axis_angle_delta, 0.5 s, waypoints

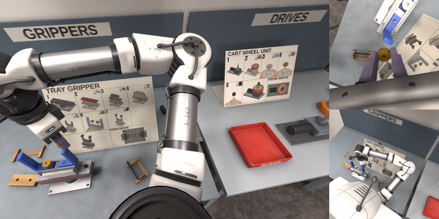R 485 271 252, 0 0 -100, 62 79 0, 24. Base. Camera 250 -5 624, 67 -5 -74, -7 -100 0

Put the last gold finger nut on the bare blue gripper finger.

position: -0.9 4.8 -1.5; rotation: 0.92 -0.37 0.16 0.3; gripper: 0.0
base: 0.0 0.0 0.0
